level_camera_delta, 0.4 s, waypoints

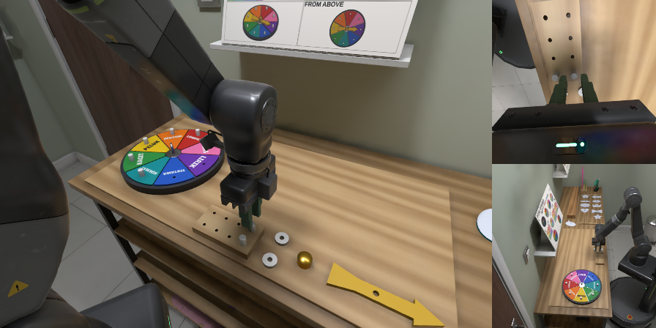R -7 373 321, -1 100 0, 51 0 86, 23. Base. Camera 444, -3 61 79, 100 5 0

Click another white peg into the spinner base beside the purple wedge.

R499526501500500499500 B500500500
